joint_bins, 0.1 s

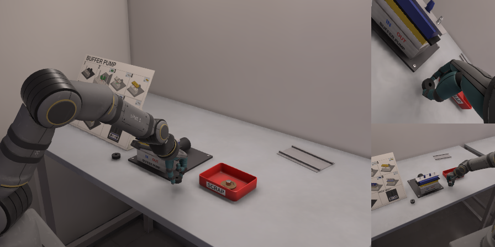R joints 51 27 52 112 -36 17 13, 531 -1 886, 0 0 -100, 98 18 0, 12, tips 13 22 104, 13 56 105, 5 37 54. Torso joints 490. Base. Camera -79 -747 1459, 60 70 -38, 76 -65 0

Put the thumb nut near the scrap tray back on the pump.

138 140 150 115 130 149 106 0 128 128 128 128 128 128 128 129 127 128 128 128 128
